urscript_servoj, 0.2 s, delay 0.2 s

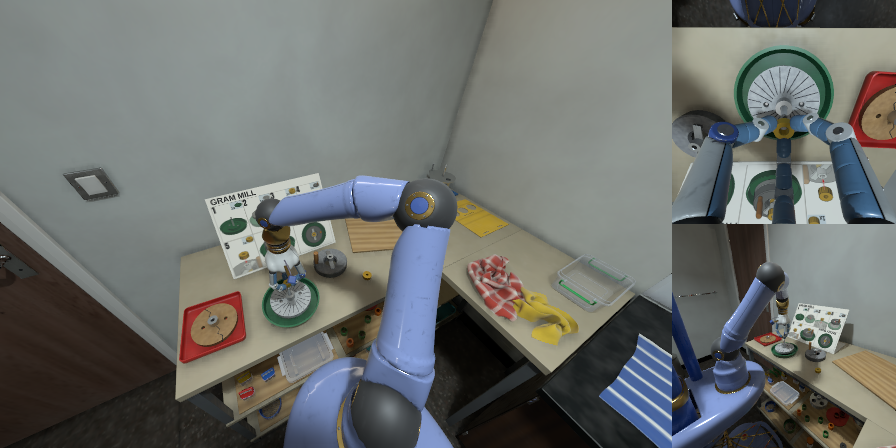R joints -127 -37 -98 113 -40 67 -15, 447 60 121, 0 0 -100, 49 87 0, 19, tips 0 -18 145, 15 8 146, -15 9 146. Torso joints 487. Base. Camera 16 113 682, 69 -35 -64, -45 -89 0
servoj([-2.2208, -0.6501, -1.7139, 1.9700, -0.7020, 1.1717, -0.2635])
rq_move(222)
set_thumb([0.000, -0.018, 0.145])
set_index([0.015, 0.008, 0.146])
set_middle([-0.015, 0.009, 0.146])
set_torso([0.487])
set_base([0.000, 0.000, 0.0000])

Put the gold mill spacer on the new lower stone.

servoj([-2.2286, -0.6565, -1.7266, 1.9790, -0.7126, 1.1578, -0.2564])
rq_move(248)
set_thumb([0.000, -0.010, 0.142])
set_index([0.006, 0.002, 0.141])
set_middle([-0.005, 0.002, 0.141])
